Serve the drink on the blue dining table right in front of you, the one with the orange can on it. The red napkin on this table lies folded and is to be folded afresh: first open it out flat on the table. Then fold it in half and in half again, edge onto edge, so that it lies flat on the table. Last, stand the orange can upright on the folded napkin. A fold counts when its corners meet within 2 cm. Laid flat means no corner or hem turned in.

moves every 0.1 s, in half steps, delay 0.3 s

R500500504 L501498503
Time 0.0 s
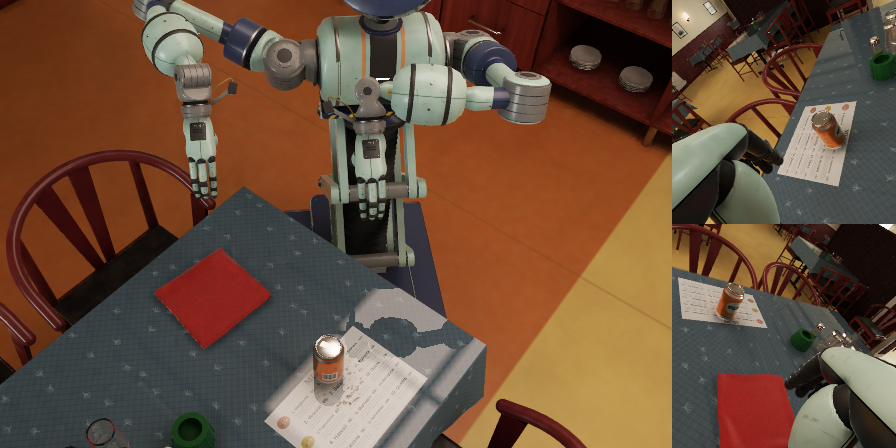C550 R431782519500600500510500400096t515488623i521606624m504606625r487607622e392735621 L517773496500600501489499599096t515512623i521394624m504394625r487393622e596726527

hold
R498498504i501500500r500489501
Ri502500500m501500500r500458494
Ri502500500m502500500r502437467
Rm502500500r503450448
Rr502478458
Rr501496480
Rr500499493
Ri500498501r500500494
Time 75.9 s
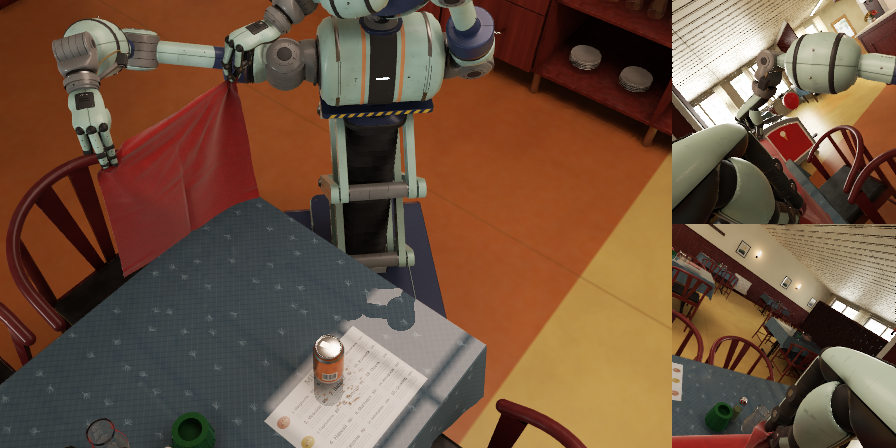C550 R391737485510593464526463411000t515539625i524548625m507550626r490543556e384749591 L446739551467591474571542556000t515461626i524451625m507449626r490457556e558686569

hold
hold
hold
hold
hold
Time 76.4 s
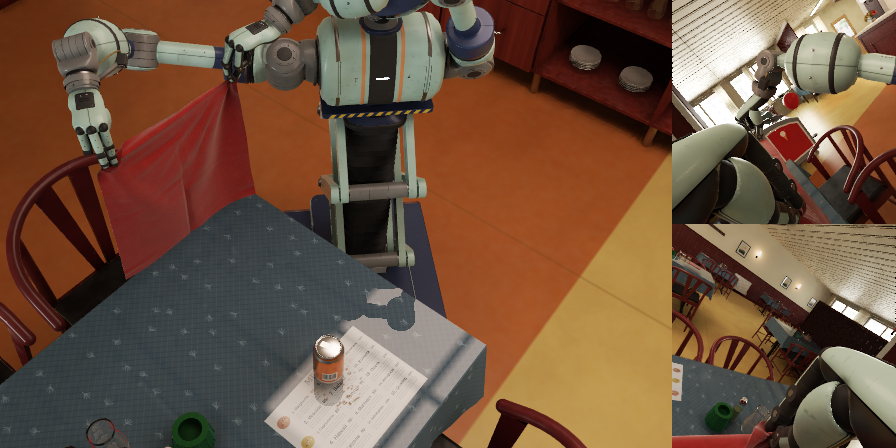C550 R391737485510593464526463411000t515539625i524548625m507550626r490543556e384749591 L446739551467591474571542556000t515461626i524451625m507449626r490457556e558686569

hold
hold
hold
hold
hold
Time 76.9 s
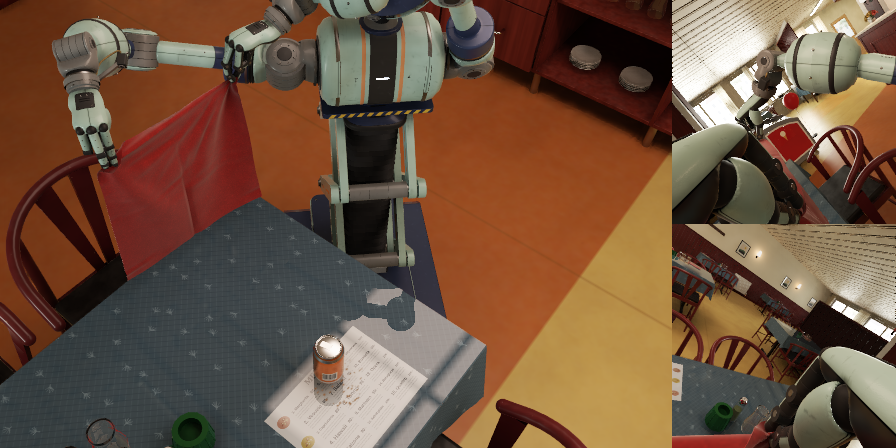C550 R391737485510593464526463411000t515539625i524548625m507550626r490543556e384749591 L446739551467591474571542556000t515461626i524451625m507449626r490457556e558686569

hold
hold
hold
hold
hold
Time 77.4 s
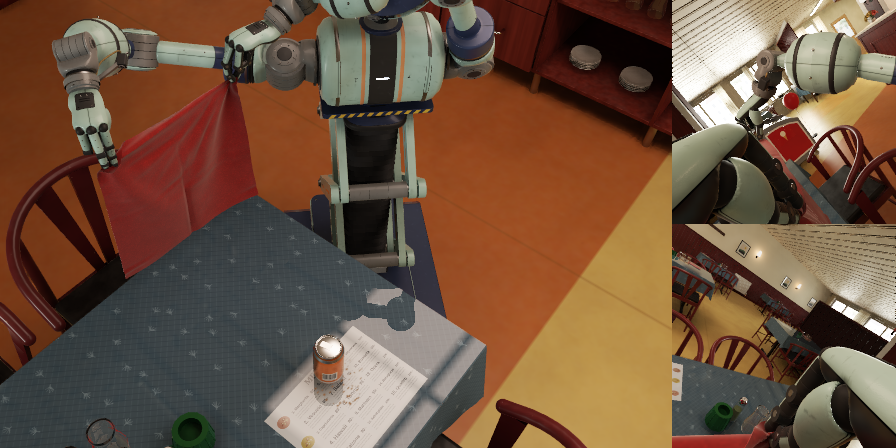C550 R391737485510593464526463411000t515539625i524548625m507550626r490543556e384749591 L446739551467591474571542556000t515461626i524451625m507449626r490457556e558686569

hold
hold
hold
hold
hold
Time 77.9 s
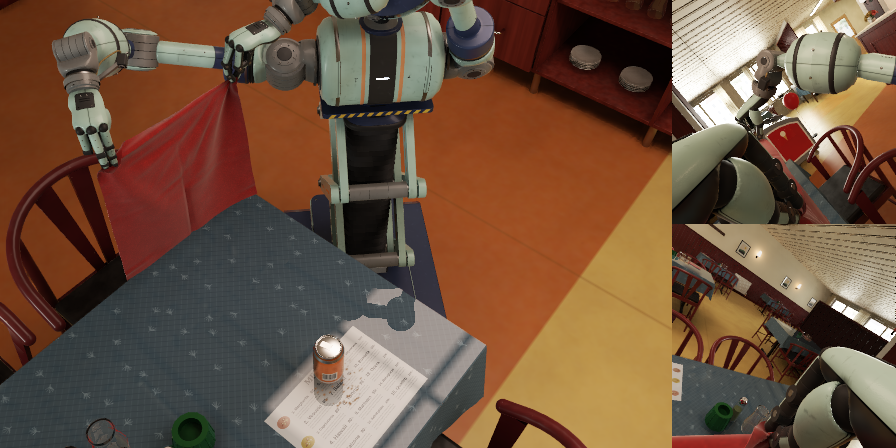C550 R391737485510593464526463411000t515539625i524548625m507550626r490543556e384749591 L446739551467591474571542556000t515461626i524451625m507449626r490457556e558686569

hold
hold
hold
Le507516467
Le505524453
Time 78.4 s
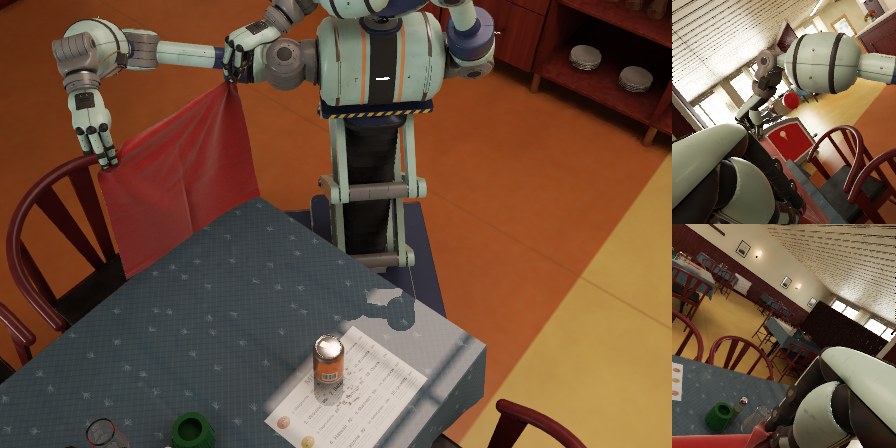C550 R391737485510593464526463411000t515539625i524548625m507550626r490543556e384749591 L446739551467591474571542556000t515461626i524451625m507449626r490457556e558686569

L499498502e504528450
R505508498 L506504497500498500500e509520462
R522528485498500499500 L527524483500488500500e519512469
R540546472 L547542469500480500500e523524449
R549556465 L552550462502476501500e523540428
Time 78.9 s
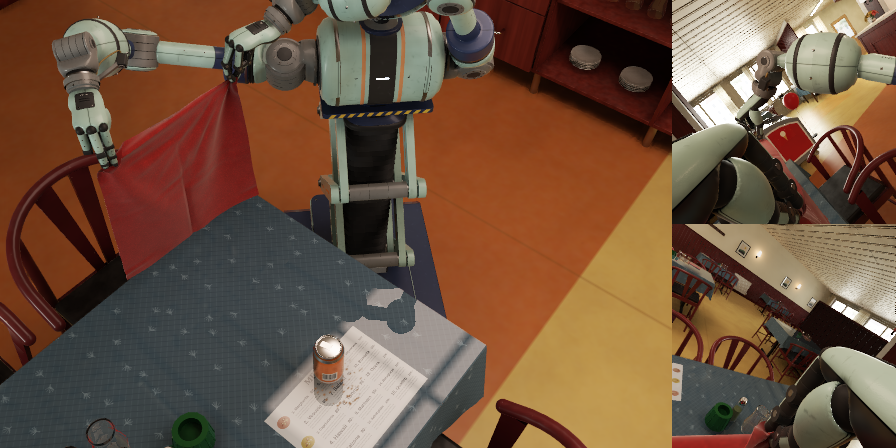C550 R392738485510593464526463411000t515539625i524548625m507550626r490543556e384749591 L446739551467591474571542556000t515461626i524451625m507449626r490457556e558689563

R551558462 L552554460502476501500e520552422
R551560462 L549556461500478500500e521546436
R549558465 L548558467501480498500e519524465
R548556467500500500500 L547558469502480496500e519510483
R547556469502500501500 L548556467502478496500e515512481
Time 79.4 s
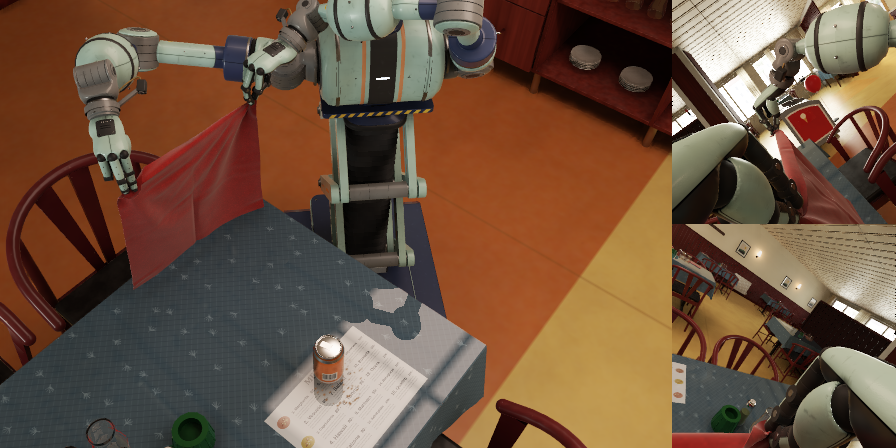C550 R403750476510593464526462411000t515539625i524548625m507550626r490543556e384750590 L459751541472591469559542569000t515461626i524451625m507449626r490457556e562697550

R546560466504500500500 L547558464504478497500e516530463
R545562463504500500500 L545560463506478497500e515538456
R547564464504500502500 L545560463506478497500e516552445
R540552472504500502500 L533544477504484497500e516550450
R523528487 L515520492e515532469
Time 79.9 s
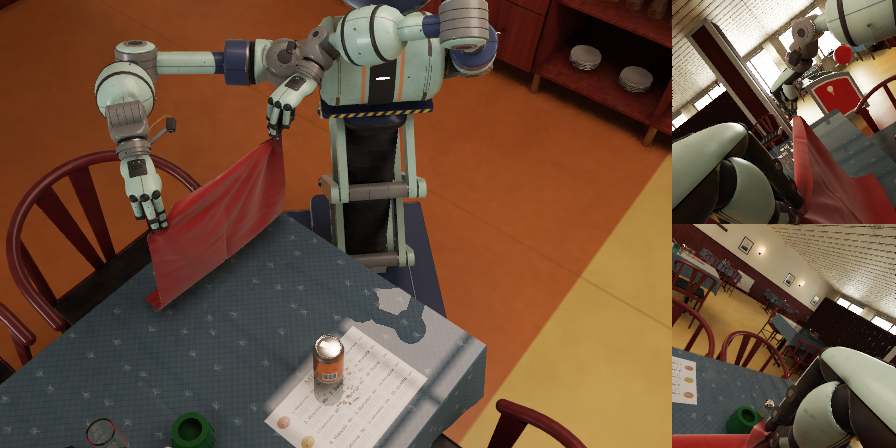C550 R416767465510594466526465410000t515539625i524548625m507550626r490543556e385755580 L472767531480592466545539580000t515461626i524451625m507449626r490457556e564701545

hold
hold
hold
R499498502
L499498502
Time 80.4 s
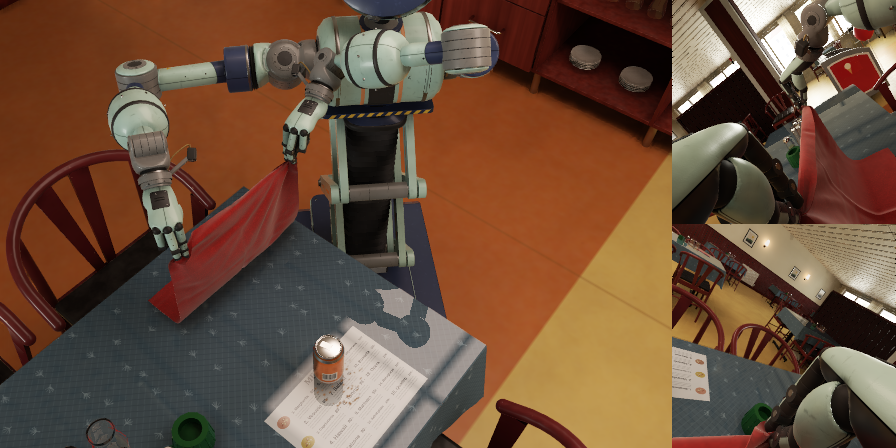C550 R423776460509594468526467409000t515539625i524548625m507550626r490543556e386759574 L478775527484593467538536585000t515461626i524451625m507449626r490457556e565706540

hold
hold
hold
hold
hold
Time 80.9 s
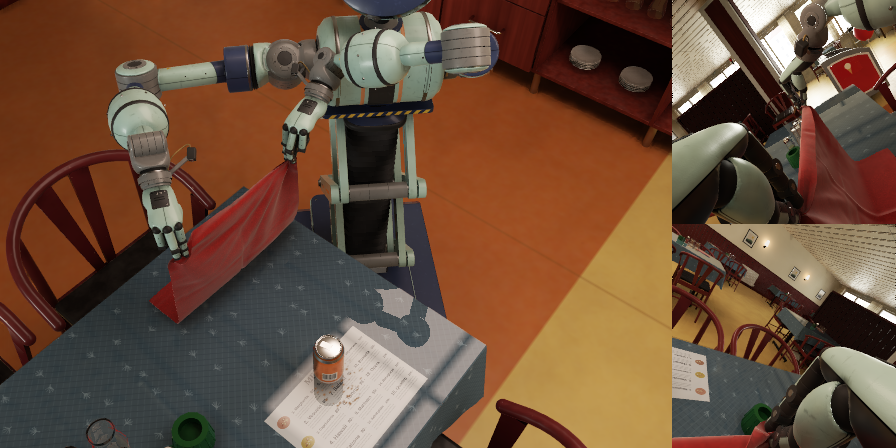C550 R423776460509594468526467409000t515539625i524548625m507550626r490543556e386760574 L478775526484593467538536585000t515461626i524451625m507449626r490457556e565706540

hold
hold
hold
hold
hold
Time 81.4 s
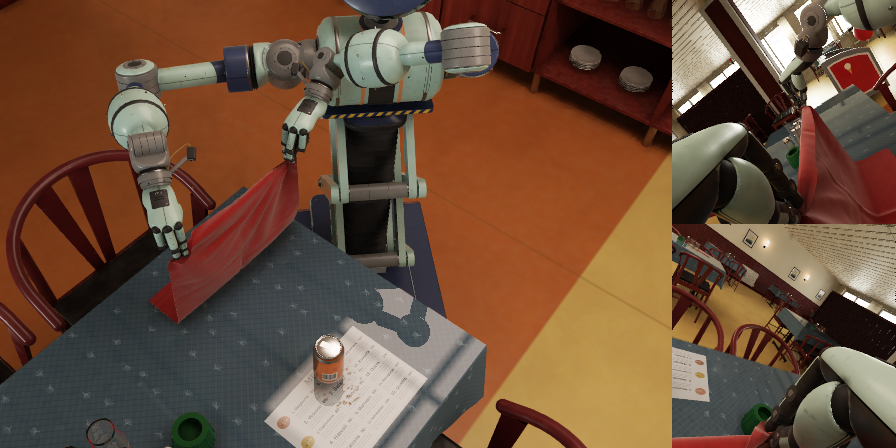C550 R423776460509594468526467409000t515539625i524548625m507550626r490543556e386759574 L478775526484593467538536585000t515461626i524451625m507449626r490457556e565706540

hold
hold
hold
hold
hold
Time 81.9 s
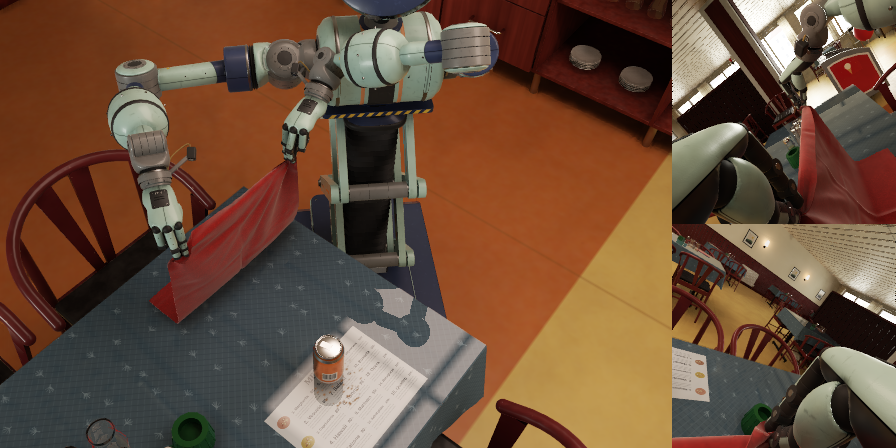C550 R423776460509594468526467409000t515539625i524548625m507550626r490543556e386759574 L478775526484593467538536585000t515461626i524451625m507449626r490457556e565706540

R516522488502500501500 L518522487504500497500e532544458
R532544474 L537546470507502495500e556580430
R542554464 L545558459510502494500e567598427
R542554464502502501500 L547556460510502494500e571602436
R542554468502502501500 L544556465509498496500e568604446
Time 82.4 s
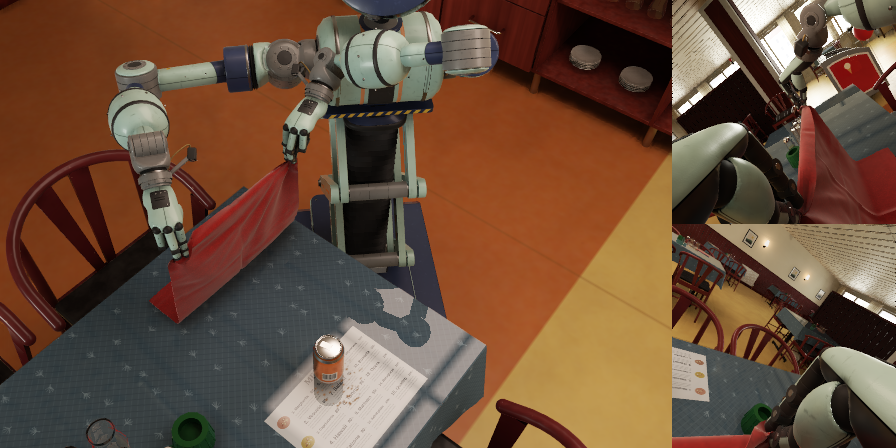C550 R426780457509595469527468409000t515539625i524548625m507550626r490543556e387763570 L481780524486594470540534586000t515461626i524451625m507449626r490457556e569714534

R541552470502500501500 L543556467507494495500e560588462
R542554468504500502500 L543558467507486495500e544562478
R541558466508500502500 L542558464508478498500e530546487
R542558464508500502500 L542558464508472498500e525540488
R543558467505500503500 L541556466508472498500e524538490
